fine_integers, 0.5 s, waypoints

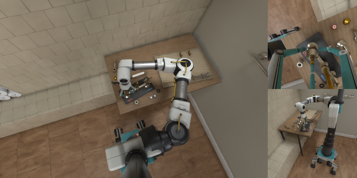R 430 -66 857, 0 0 -100, 62 -78 0, 53, tips 0 -33 199, 29 17 199, -29 17 199. Base. Camera 86 -23 1814, 34 -11 -93, -30 -95 0
43043,-6640,85710,29655,10369,-17,5349,0,-3286,19929,2883,1676,19941,-2868,1675,19948,0,0,0

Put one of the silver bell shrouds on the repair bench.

43040,-6648,85727,29653,10365,-16,3944,0,-2500,19928,2033,1134,19843,-2054,1210,19852,-4,-1,-1
